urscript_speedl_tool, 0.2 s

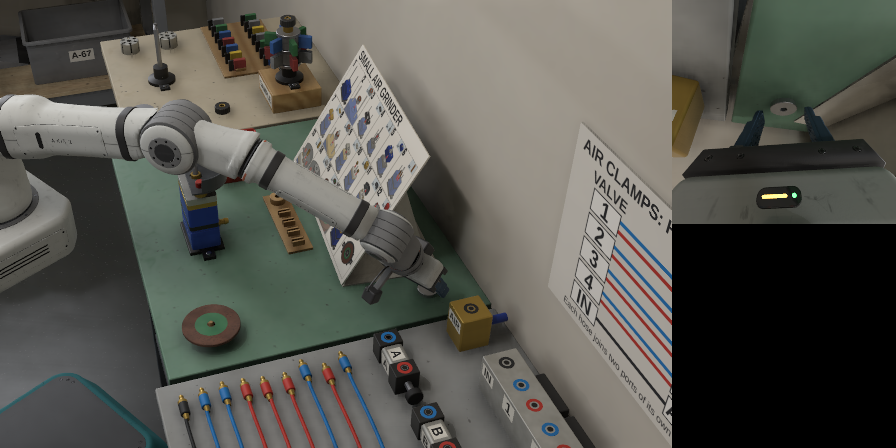R 173 1103 1238, 38 82 43, -75 1 66, 58. Base. Camera 1128, 0 62 79, 100 -1 0

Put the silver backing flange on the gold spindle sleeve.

speedl(in_tool([0.009, -0.003, 0.017, 0.00, 0.00, 0.00]), a=5)
rq_move(121)
set_base([0.000, 0.000, 0.00])
